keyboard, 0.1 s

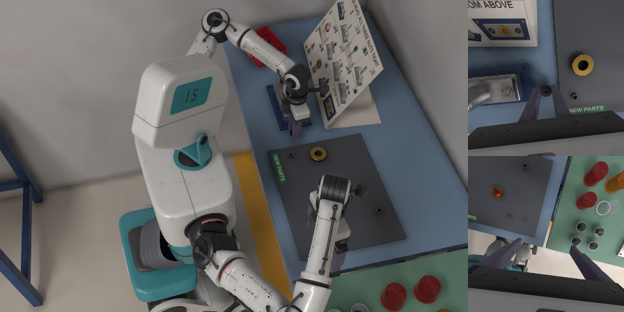R 173 1252 631, 0 100 0, 32 0 -95, 128. L 136 1400 1116, 0 100 0, 24 0 -97, 28. Base. Camera 1425, -4 81 59, 100 4 0

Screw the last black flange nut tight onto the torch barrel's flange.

L> r16 w10 q8 x28
